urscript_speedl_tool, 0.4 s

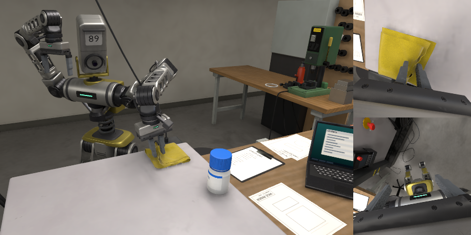R -491 244 1095, 0 100 0, -94 0 33, 110. L -52 447 792, 16 98 7, -87 18 -46, 20. Camera 473, 1 37 93, 100 -2 0

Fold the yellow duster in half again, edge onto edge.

speedl(in_tool([0.000, 0.000, 0.000, 0.00, 0.00, 0.00]), a=5) # right
rq_move(0) # right
speedl(in_tool([-0.001, 0.003, -0.020, 0.01, 0.00, -0.01]), a=5) # left
rq_move(177) # left
